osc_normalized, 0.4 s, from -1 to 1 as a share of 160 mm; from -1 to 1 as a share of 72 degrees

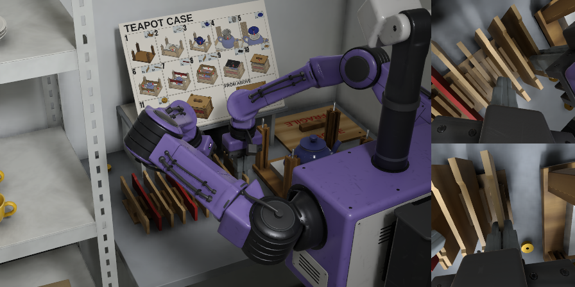R 562 -2 58, 0 0 -100, -9 -100 0, 6. L 585 85 80, 5 -43 -90, -77 -59 24, 0. Base. Camera -724 814 1133, 73 -42 -54, -49 -87 1

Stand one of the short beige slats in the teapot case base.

[-0.001, 0.004, 0.031, -0.001, 0.022, 0.002, 1.00, 0.000, -0.002, -0.001, 0.000, 0.000, 0.000, 1.00, 0.000, 0.000, 0.000]
